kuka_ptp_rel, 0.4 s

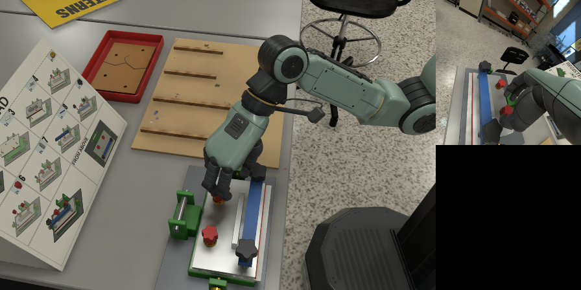R joints -5 16 107 20 -91 -29, 616 137 1043, 0 0 -100, 76 64 0, 44, tips 16 25 148, 31 88 150, 9 88 150, -13 48 79. Torso joints 784. Base. Camera 668 587 1705, -2 -64 -77, -100 4 0

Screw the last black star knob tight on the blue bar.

PTP_REL {A1 -0.01, A2 0.15, A3 -0.60, A4 -0.01, A5 0.43, A6 -0.15}
GRIP(60.3)
SET_thumb({thumb_x 4.4, thumb_y -5.1, thumb_z 0.8})
SET_index({index_x 0.1, index_y 3.6, index_z -0.6})
SET_middle({middle_x 0.1, middle_y 2.1, middle_z 0.1})
